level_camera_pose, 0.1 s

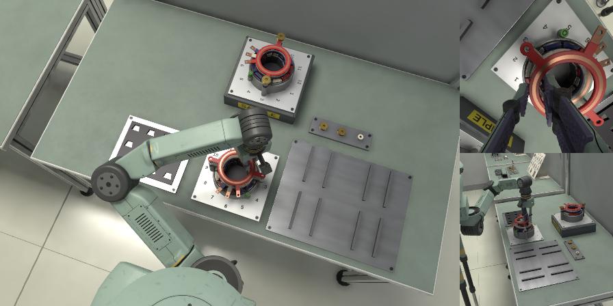R 54 1057 331, 0 100 0, -90 0 -44, 21. Base. Camera 1193, 0 95 31, 100 0 0
R513764333500600500410500456021 B500500500

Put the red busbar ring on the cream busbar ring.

R513765333500600500410500456010
